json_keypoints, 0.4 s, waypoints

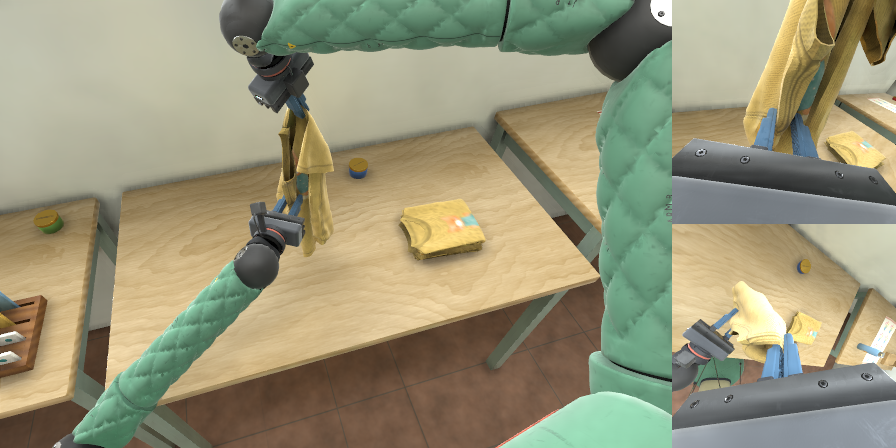R 783 -2 1292, 25 -34 -91, 53 -74 42, 3. L 771 37 1065, 85 -52 -10, -52 -85 0, 21. Base. Camera 139 112 1725, 62 -18 -77, -28 -96 0
{"right": {"points": [753.6, 39.5, 1400.6, 777.5, 6.8, 1287.1, 789.4, -9.9, 1296.7]}, "left": {"points": [668.7, 98.9, 1077.0, 759.8, 19.0, 1064.9, 781.4, 54.4, 1064.9]}, "base": [0.0, 0.0, 0.000]}

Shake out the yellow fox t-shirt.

{"right": {"points": [753.1, 39.0, 1400.8, 778.1, 5.6, 1287.9, 788.6, -9.1, 1296.3]}, "left": {"points": [667.1, 93.7, 1076.5, 761.9, 20.1, 1064.3, 775.3, 41.7, 1064.4]}, "base": [0.3, 0.0, 0.001]}
